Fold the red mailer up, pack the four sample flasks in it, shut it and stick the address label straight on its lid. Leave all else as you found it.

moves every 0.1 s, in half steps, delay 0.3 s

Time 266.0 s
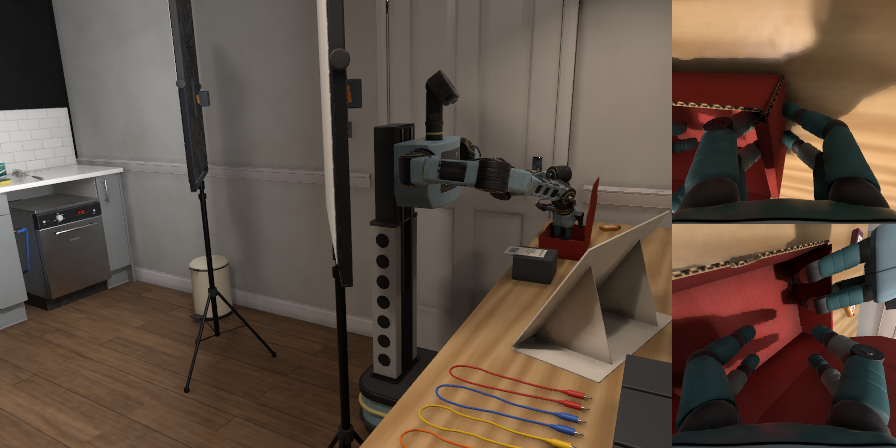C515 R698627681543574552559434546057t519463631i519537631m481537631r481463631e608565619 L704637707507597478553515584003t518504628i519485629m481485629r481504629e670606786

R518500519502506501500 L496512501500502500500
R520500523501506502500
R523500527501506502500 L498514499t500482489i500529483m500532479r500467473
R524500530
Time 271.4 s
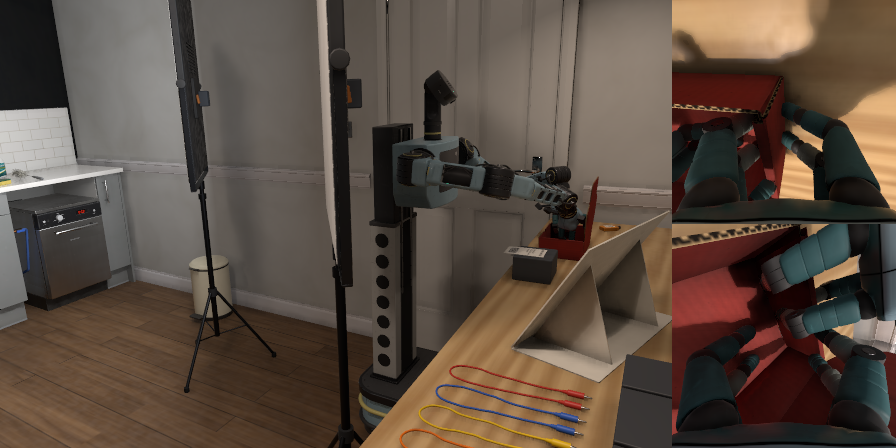C515 R708632692547571552560431539061t519463631i519540631m481526630r481463631e616573631 L704638707508597478553515584003t519503627i519484629m481484629r481503629e670606786

R476462468487496504500i500495499m500516502 L496484501500500500500t500520502i500487501m500487501r500521501
R463460455482494503500i500518503 L492464502t500519503i500487501m500486501r500520502
R455464443480492504500i500523504m500504500e474454464 L490444501t500513502i500493501m500492501r500514502
R452470439480490504500i500519502e475456466 L494430500i500501501m500501501
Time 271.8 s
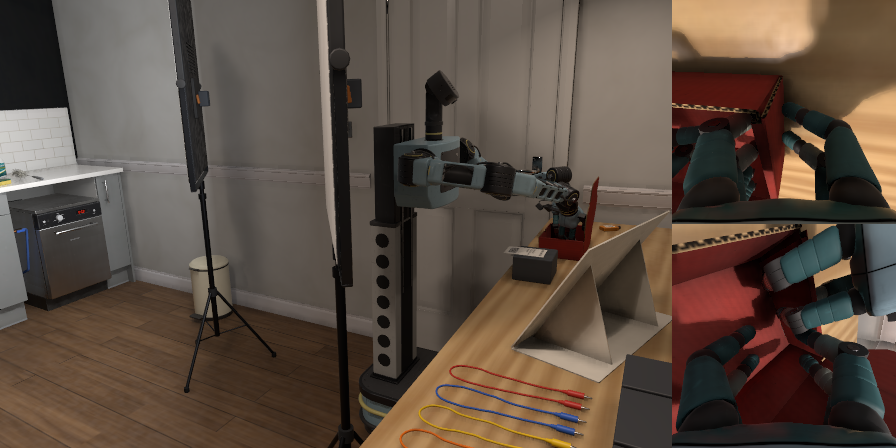C515 R707629690545575550563434542033t519463631i519512627m481531631r481463631e615568628 L705638707508597478553515584013t519508628i519479629m481479630r481508629e670606786

R453476443479488506500 L495420497i500505501m500505501e529462491
R453478449475486508500 L496416495497500503500e534448496
R450482459473484508500 L496434495491498511500m500503500e529452506
R448484466471484507500 L496456493482496522500i500501500e515472508
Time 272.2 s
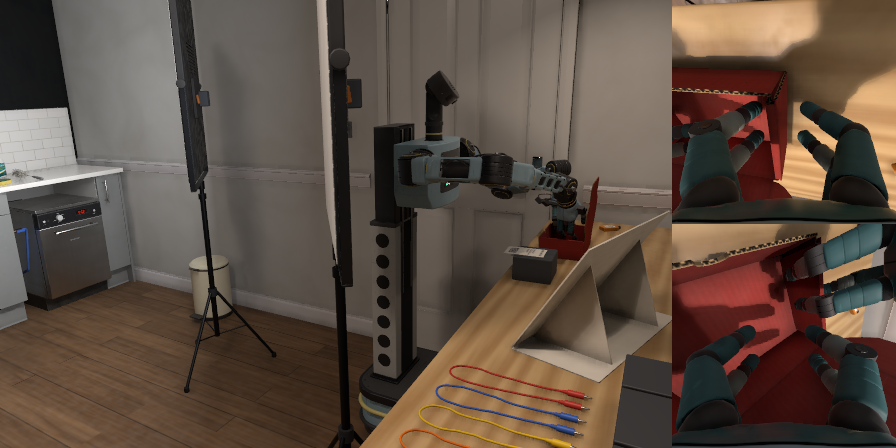C515 R701624682542580544562440550053t519463631i519532631m481537631r481463631e611562623 L704630708508597477553515583038t519524631i519470631m481470631r481524631e672605786

R447484470471482507500 L496472489475496528500e502492506
R449486472471484507500 L497480484472496532500
R449490472473484508500 L499484482472494532500t500501501
R452492473473484508500 L500488479473494529500
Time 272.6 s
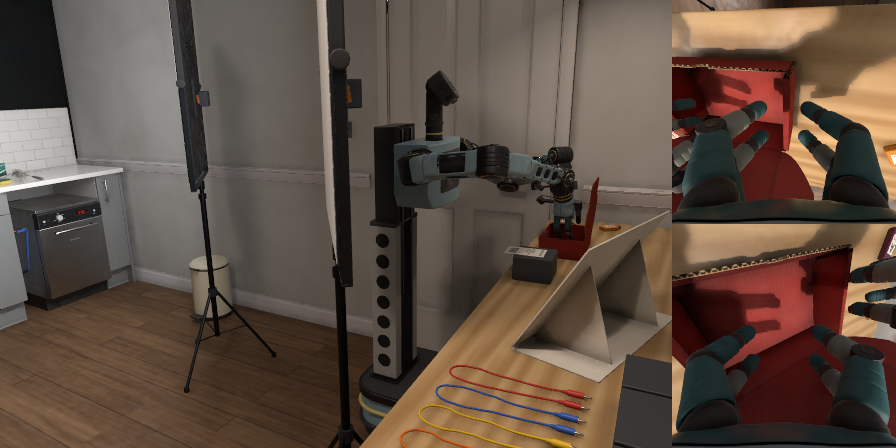C515 R692621674535588533559452565057t519463631i519537631m481537631r481463631e606553619 L704618706501596472550524583034t519525631i519474631m481474631r481525631e676597787

R454494472475484508500 L499490475473494529500
R458496473475486508500 L496492472473494529500
R464500471476490505500 L495496470473494529500
R468506472478496505500 L494498468477494526500
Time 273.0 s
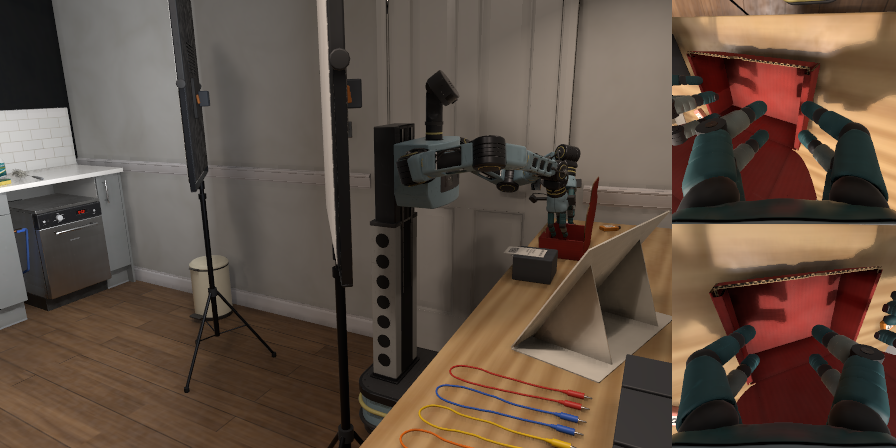C515 R684620669529593522554465577057t519463631i519537631m481537631r481463631e604547618 L703615703485589457542545579035t519526631i519474631m481474631r481525631e675599786

R472514475480500504500 L491502465482490522500
R477518478482500503500e502486508 L490508459489486518500
R483514486e502490508 L487516452495482512500
R491508492494500502500 L485520450500482508500
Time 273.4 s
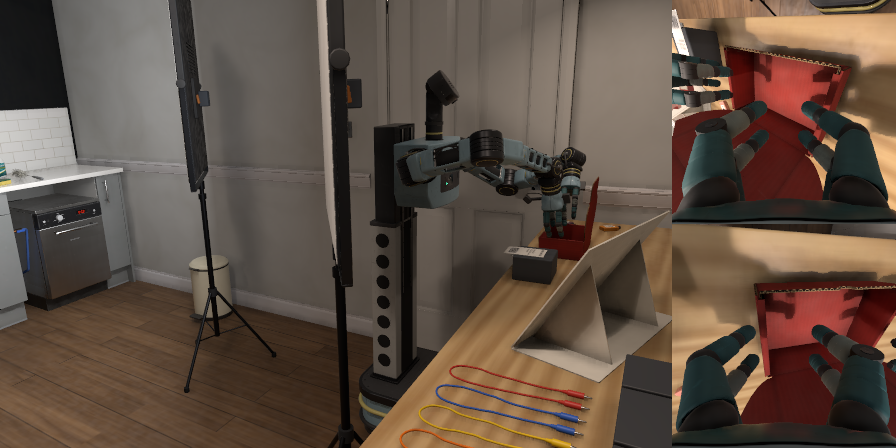C515 R678620664525596511550477583057t519463631i519537631m481537631r481463631e602544618 L703615698473578444530562573035t519526632i519475631m481474631r481525631e674602783

L487516464
L492508481501494502500
hold
hold
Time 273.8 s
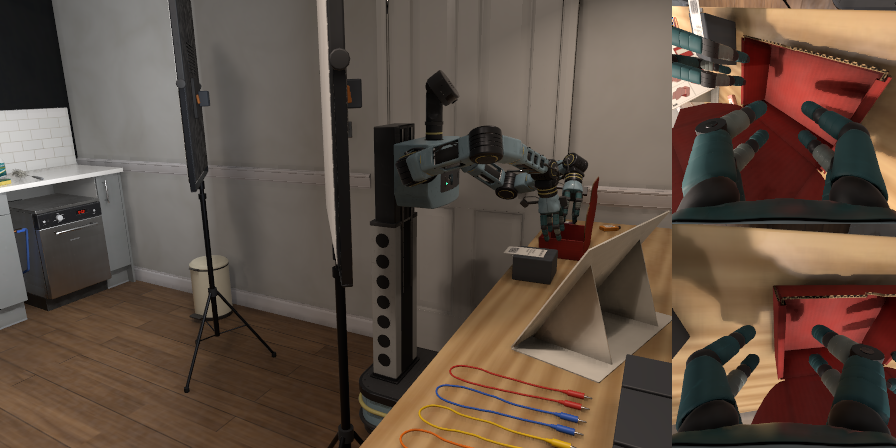C515 R676622662524597505551483585057t519463631i519537631m481537631r481463631e602543619 L701617691472575440519566573035t519526632i519475631m481474631r481525631e673605781

hold
R498506499e507498502 L496504495t500506500i500493500m500494500r500507500e497494497
R498514499 L495508489500498500500t500511500i500488500m500489500r500512500
R498522499 L493514483
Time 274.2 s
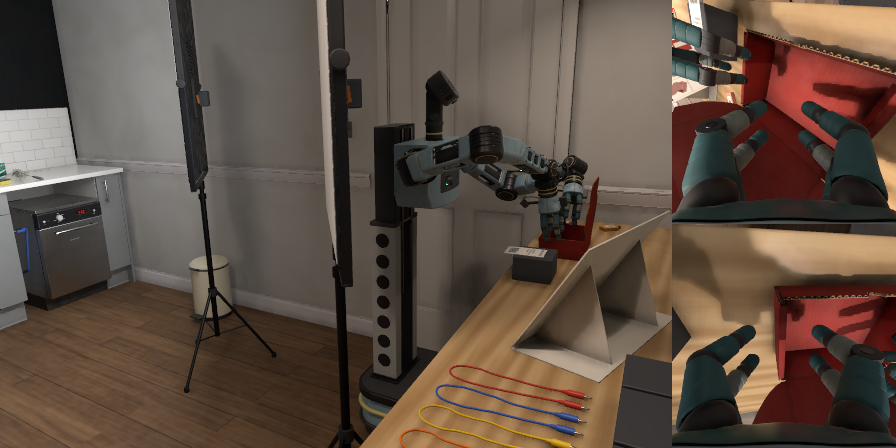C515 R676622662523597505551484584057t519463631i519537631m481537631r481463631e602543619 L701618689473575439517566573035t519526632i519475631m481474631r481525631e673605779

R498528501 L492518481i500493500m500493500
R500530500 L492520480
R500532500 L492520480500498500500
R498534501 L491520478
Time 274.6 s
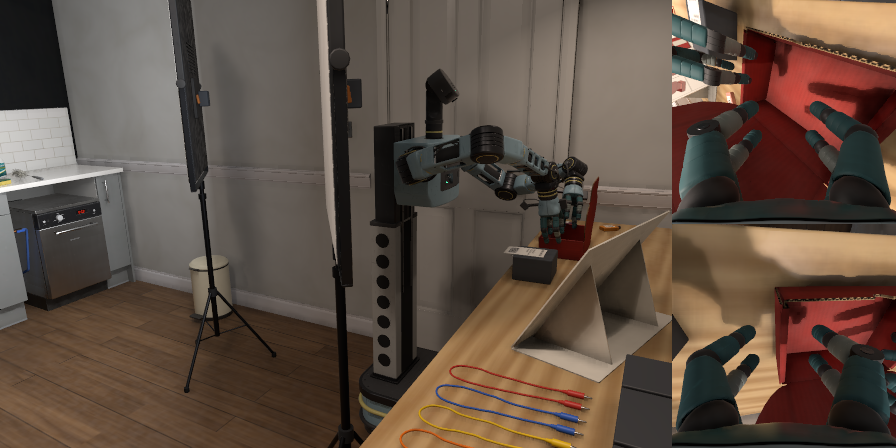C515 R676625662523597505551484585057t519463631i519537631m481537631r481463631e603543619 L700620687474575439516566574055t519535632i519465631m481465631r481535631e673605779

R496536501 L489522478
R499534502 L487520479
R499532502 L487518479
R499528502 L488516483
